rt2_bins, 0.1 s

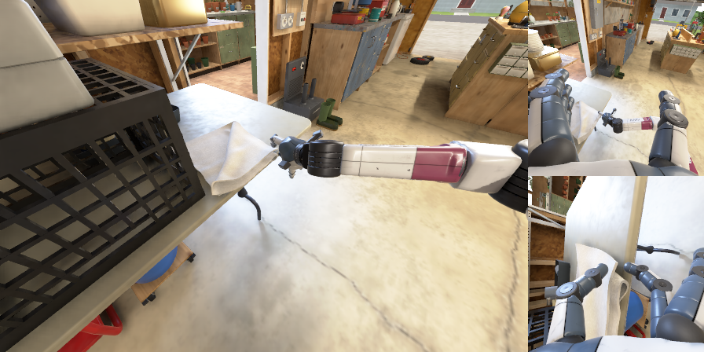R 809 -115 767, 83 25 -50, -29 -57 -76, 22, tips 0 -21 145, 23 102 129, 0 19 146, -23 102 129. L 477 -59 1360, 89 -41 -21, -42 -91 0, 126, tips 0 76 145, 23 -74 147, 0 -74 147, -23 -74 147. Head -7 46. Camera 346 -10 1126, 69 -9 -72, -12 -99 0

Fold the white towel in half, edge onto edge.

0 131 130 128 128 128 128 209 128 128 128 128 128 128 128 128 128 128 128 128 128 128 128 128 128 128 0 128 128 128 128 128 128 128 128 128 128 128 128 128 128
